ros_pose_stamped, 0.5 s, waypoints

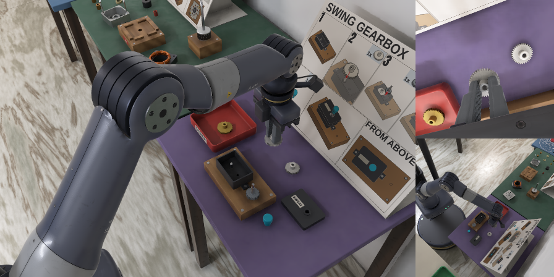R 584 277 884, 0 0 -100, 16 -99 0, 13. Camera 296 -266 1564, 15 65 -75, 95 -30 -7
pose: {position: {x: 0.5842, y: 0.2774, z: 0.8837}, orientation: {x: 0.997, y: 0.082, z: 0.002, w: 0.000}}
gripper: {position: 0.0127}

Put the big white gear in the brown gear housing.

pose: {position: {x: 0.5388, y: 0.2646, z: 0.9149}, orientation: {x: 0.997, y: 0.082, z: 0.002, w: -0.001}}
gripper: {position: 0.0000}
